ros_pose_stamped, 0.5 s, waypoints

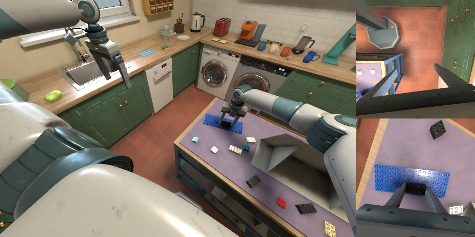R 688 8 894, 0 0 -100, 16 -99 0, 63. L 398 543 1205, 0 0 -100, 0 100 0, 128. Base. Camera 118 42 1531, 54 32 -78, 51 -86 0
right_pose: {position: {x: 0.6881, y: 0.0078, z: 0.8942}, orientation: {x: -0.997, y: -0.081, z: 0.000, w: 0.000}}
right_gripper: {position: 0.0631}
left_pose: {position: {x: 0.3981, y: 0.5432, z: 1.2045}, orientation: {x: 0.001, y: -1.000, z: 0.001, w: 0.000}}
left_gripper: {position: 0.1280}
base: {forward: 0.0000, left: 0.0000, turn_left: 0.000}

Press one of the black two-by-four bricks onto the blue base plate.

right_pose: {position: {x: 0.6868, y: 0.0064, z: 0.8758}, orientation: {x: -0.997, y: -0.080, z: 0.000, w: 0.001}}
right_gripper: {position: 0.0535}
left_pose: {position: {x: 0.3990, y: 0.5436, z: 1.2042}, orientation: {x: 0.001, y: -1.000, z: 0.001, w: 0.001}}
base: {forward: 0.0000, left: 0.0001, turn_left: 0.000}
